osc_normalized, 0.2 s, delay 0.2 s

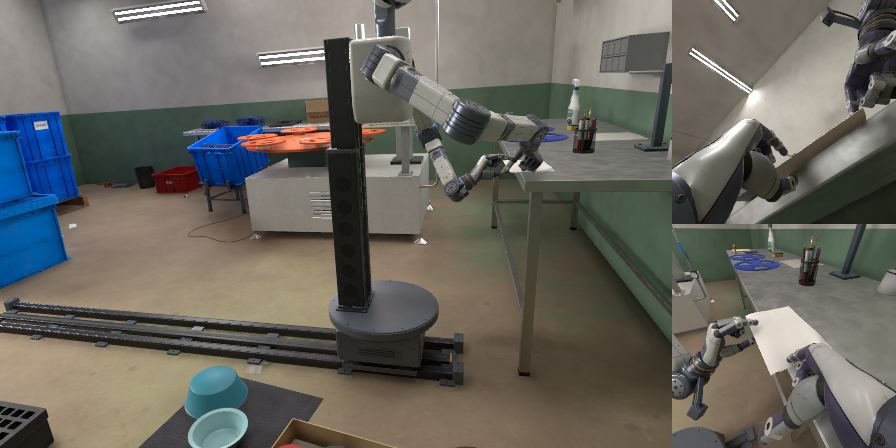R 485 5 813, -45 34 -83, 66 75 -5, 72, tips 15 -12 123, 16 106 124, 6 44 74, -10 40 67, -21 39 60. L 478 170 803, 99 10 0, 0 0 -100, 17, tips 15 -24 124, 15 -69 125, 6 -43 74, -10 -40 66, -22 -39 59. Base. Camera 302 -1618 1146, -27 91 -30, 96 26 -7

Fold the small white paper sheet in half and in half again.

[0.000, 0.000, 0.000, 0.000, 0.000, 0.000, -0.45, 0.000, 0.000, 0.000, -0.001, -0.012, 0.006, 0.000, 0.000, 0.000, 0.000, 0.000, 0.000, 0.000, 0.000, 0.000, 0.000, 0.000, 0.000, 0.000, 0.000, 0.000, 0.81, 0.001, -0.019, 0.000, 0.000, 0.014, 0.000, 0.000, 0.000, 0.000, 0.000, 0.000, 0.000, 0.000, 0.000, 0.000, 0.000, 0.000, 0.000]
